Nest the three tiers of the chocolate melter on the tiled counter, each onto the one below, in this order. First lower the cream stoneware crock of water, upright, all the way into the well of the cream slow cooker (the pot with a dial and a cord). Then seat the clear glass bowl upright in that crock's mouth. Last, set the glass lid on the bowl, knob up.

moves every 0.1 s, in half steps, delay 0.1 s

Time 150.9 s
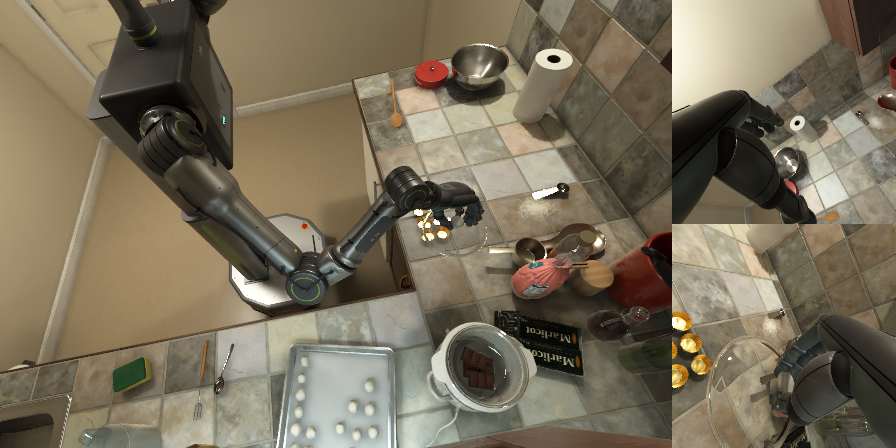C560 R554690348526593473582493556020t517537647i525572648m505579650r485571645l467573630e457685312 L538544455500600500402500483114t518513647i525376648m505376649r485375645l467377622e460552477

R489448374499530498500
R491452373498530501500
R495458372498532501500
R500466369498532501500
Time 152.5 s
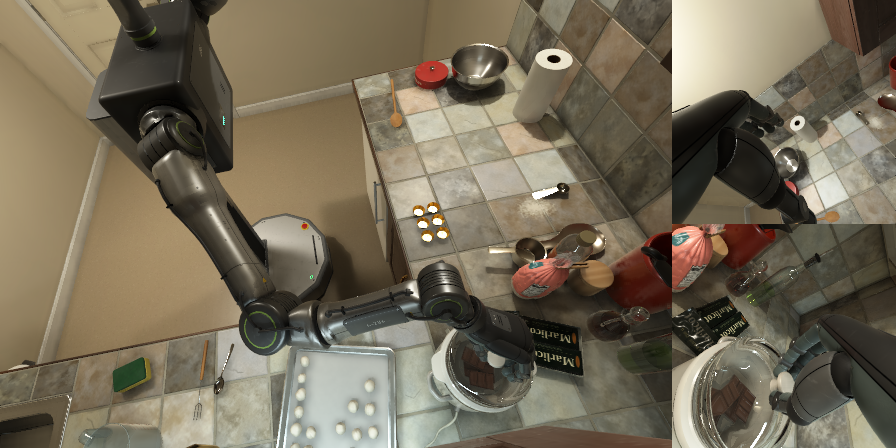C560 R558682268504593463600493493020t517537647i526571648m504578650r485571645l467573630e448655283 L538544455500600500402500483114t518513647i525376648m505376649r485375645l467377622e460552478

hold
R497494503
hold
Ri499491497m502485493
hold
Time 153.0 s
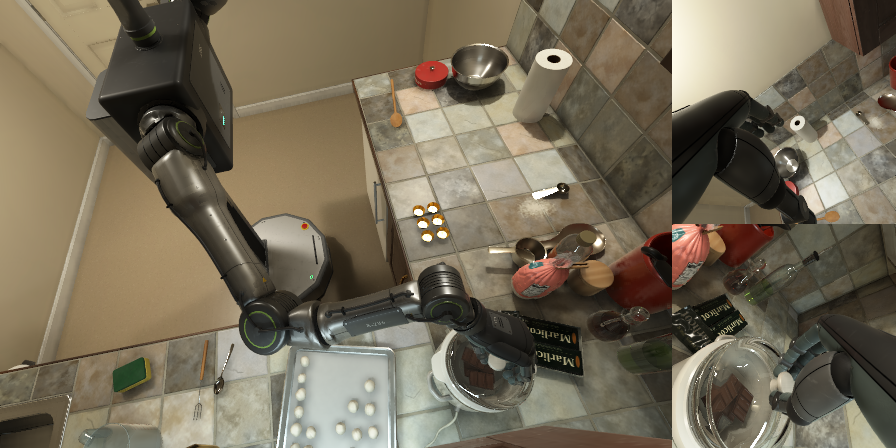C560 R559682268504593462600493493020t517537647i526571648m504578650r485571645l467573630e448656283 L538544455500600500402500483114t518513647i525376648m505376649r485375645l467377622e460552478

hold
R497492503
hold
hold
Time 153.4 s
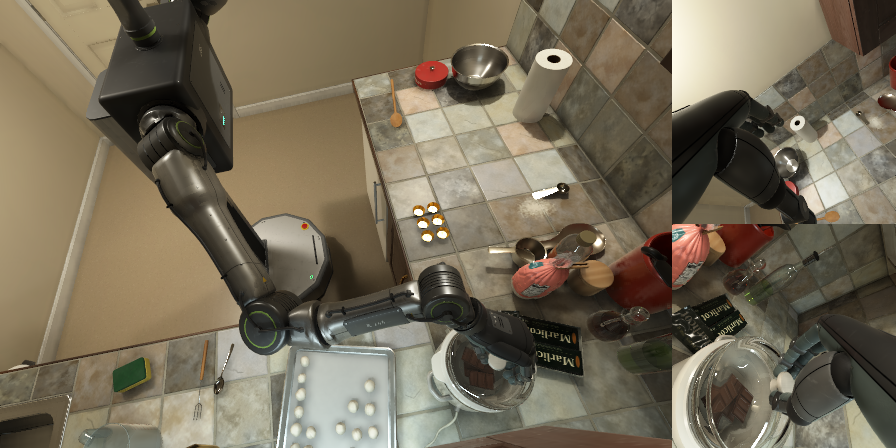C560 R559682268504593462600493493020t517537647i526571648m505578649r485571645l467573630e448655283 L538544455500600500402500483114t518513647i525376648m505376649r485375645l467377622e460552478

hold
R493502503502502499500
R491510504506502498500
R488518503507500495500
R490520502
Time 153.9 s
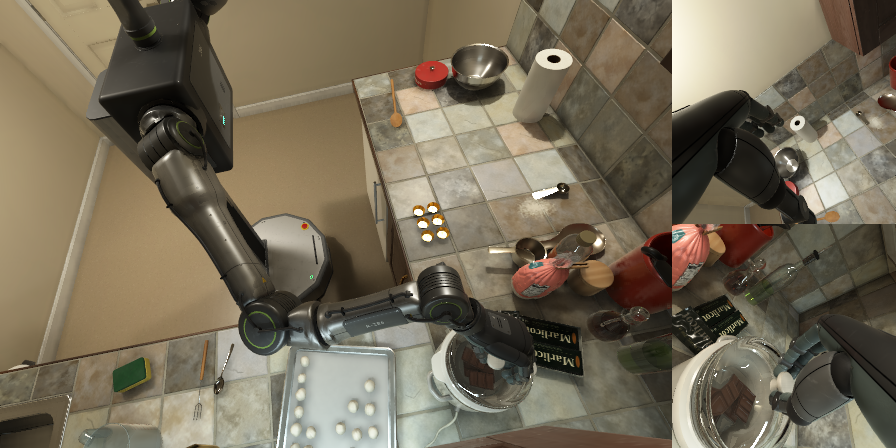C560 R558683268504593464599492492020t517537647i526571648m505578649r485571645l467573630e448656283 L538544455500600500402500483114t518513647i525376648m505376649r485375645l467377622e460552478

R490520502503500497500
R494514502
R495508504
R497500503
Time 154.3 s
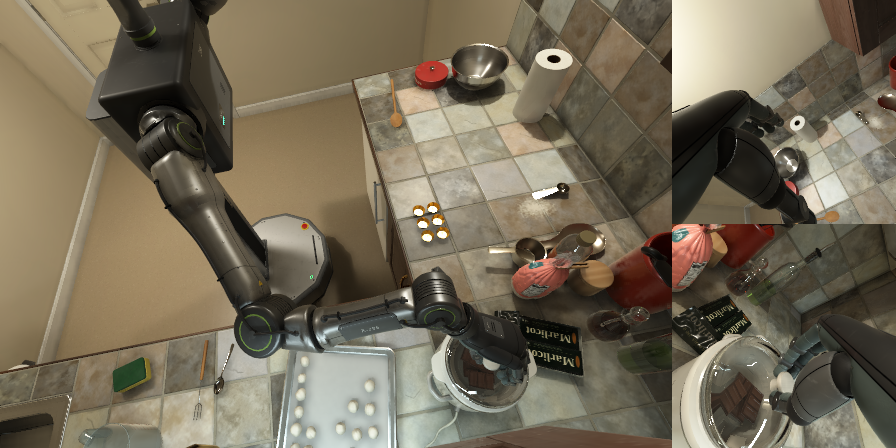C560 R557687268506594466599491492020t517537647i526571648m505579649r485571645l467573630e445658282 L538544455500600500402500483114t518513647i525376648m505376649r485375645l467377622e460552478

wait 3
R496498502t501518495i499494499m500488495
Rt500506499i500498500m500496499
Rt500499500i500501500m500501500
Rr500501500l500501500
Rt500499500r500502500l500502500
